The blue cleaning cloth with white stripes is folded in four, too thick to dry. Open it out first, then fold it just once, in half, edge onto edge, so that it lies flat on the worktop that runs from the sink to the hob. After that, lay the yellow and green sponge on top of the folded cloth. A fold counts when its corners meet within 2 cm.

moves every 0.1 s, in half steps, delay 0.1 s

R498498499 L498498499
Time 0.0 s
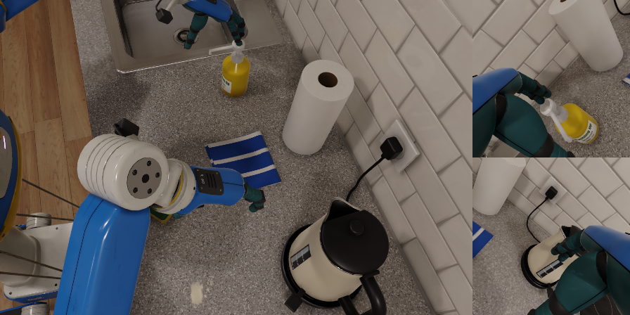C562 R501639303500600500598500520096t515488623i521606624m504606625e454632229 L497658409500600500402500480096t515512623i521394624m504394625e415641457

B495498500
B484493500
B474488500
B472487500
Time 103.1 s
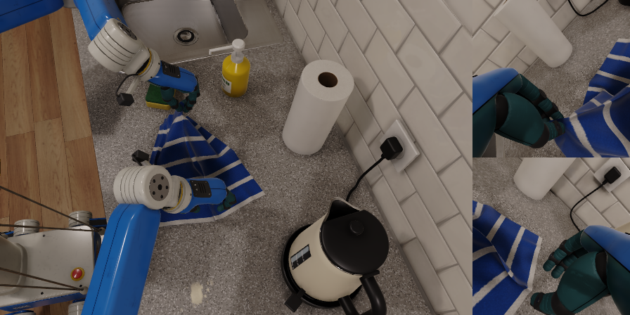C562 R498691323503600501596497528034t515522624i521571625m504572625e452652234 L481678377501600500403501477000t515459623i520445626m504448623e414649442

R503534511
R502528507501498498500
R499526504
R498524501
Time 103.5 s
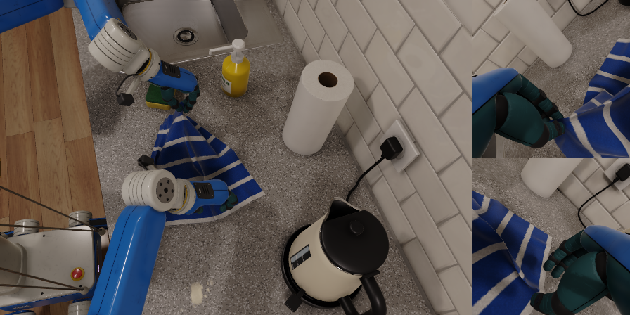C562 R499697325503600501595496530034t515522624i521571625m504572625e452655235 L481678377501600500403501477000t515459623i520445626m504448623e414649442

R498522501
R498520499
R498518499
R498514499
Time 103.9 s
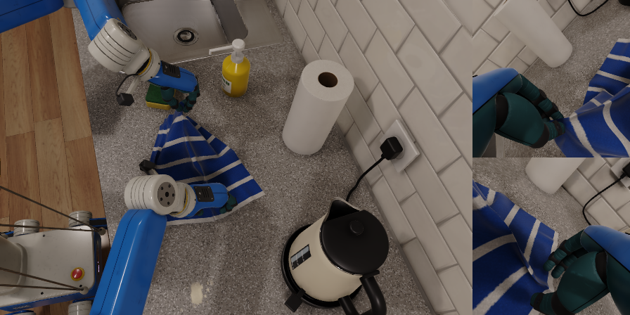C562 R499702325504600501595496530034t515522624i521571625m504572625e451658236 L481678377501600500403501477000t515459623i520445626m504448623e414649442

R498508499
R498502499
hold
hold
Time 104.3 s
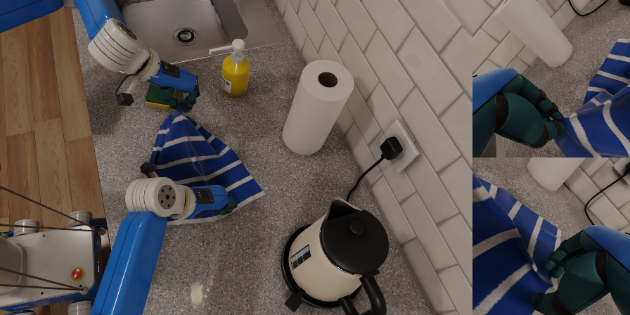C562 R499704325504600501595496530034t515522624i521571625m504572625e451659236 L480678377501600500403501477000t515459623i520445626m504448623e414649442

Rt501506500
Rt501508501
hold
Rt501509501
R500502500t501511500
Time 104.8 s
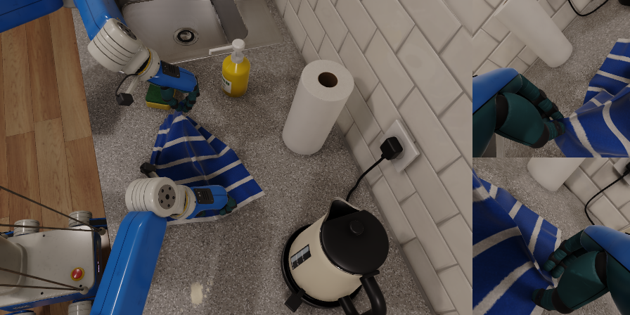C562 R499704325504600501595496530027t515529625i521571625m504572625e451659236 L480678377501600500403501477000t515459623i520445626m504448623e414649442

hold
hold
hold
hold
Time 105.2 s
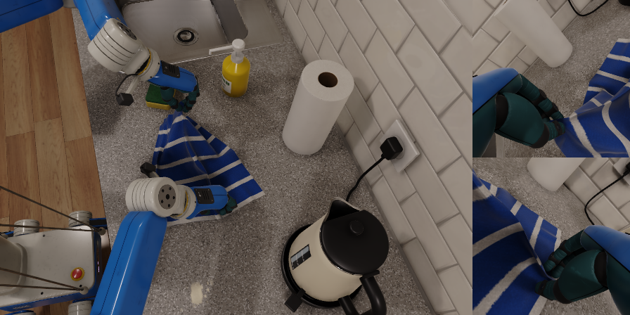C562 R499704325504600501595496530017t516539625i521571625m504572625e451659236 L480678377501600500403501477000t515459623i520445626m504448623e414649442

Rt500494500i500508500m500508500
Rt501494499i500510500
Rt501493499i500510500m500508500
Rt500489500m500505500
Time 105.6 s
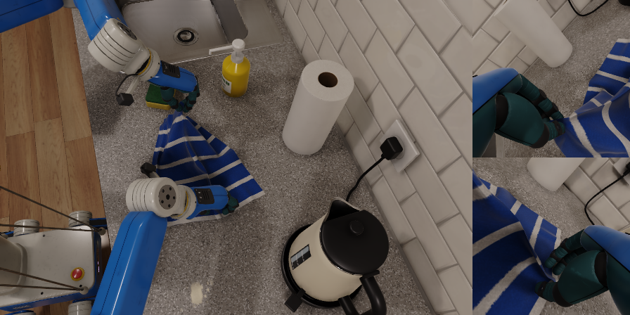C562 R499705325504600501595496530029t517536623i521580625m504579625e451659236 L481678377501600500403501477000t515459623i520445626m504448623e414649442

Rt498486501
Rt498486501
hold
hold
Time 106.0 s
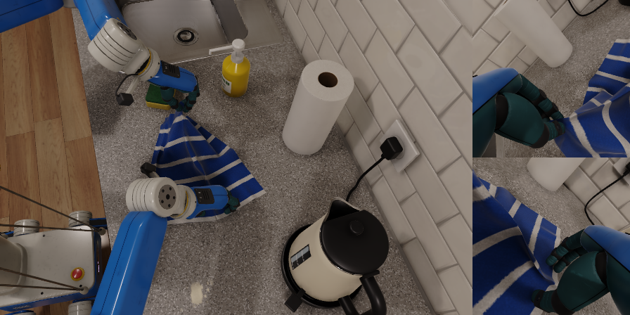C562 R499704325504600501595496530044t515524624i521583625m504582625e451659236 L480678377501600500403501477000t515459623i520445626m504448623e414649442

hold
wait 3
R496496499499500502500
R496492499
R497484497499502502500
